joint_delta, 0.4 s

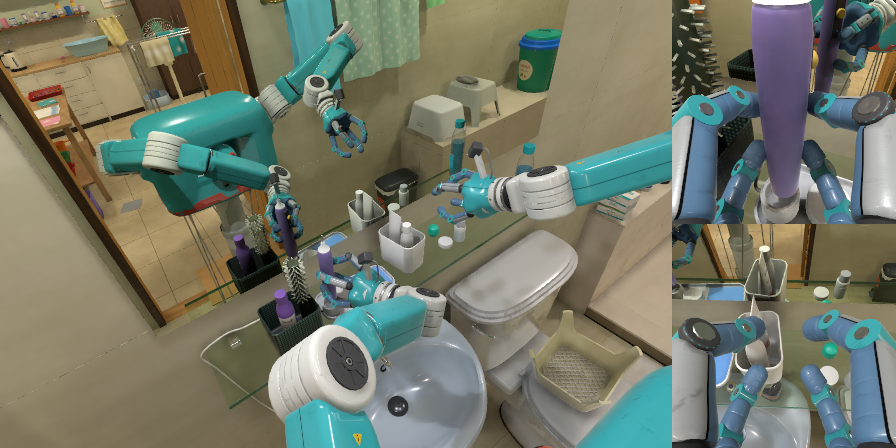R joints 127 81 -112 126 52 -53 -137, 535 -267 219, 88 4 -47, -30 -71 -63, 40, tips 0 -26 123, 26 0 123, 0 27 123, -27 0 123. L joints 113 6 -111 76 -138 93 80, 600 -3 115, 93 35 -10, 31 -64 70, 40, tips 0 28 122, 26 0 122, 0 -25 123, -25 0 123. Torso joints 605. Camera 103 229 679, 69 -37 -62, -55 -83 -12

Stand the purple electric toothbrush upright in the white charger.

R501500500500501500499501t500500500i500500500m500500500r500500500 L492499495488491489498486t500489496i485502494m501515495r515502494
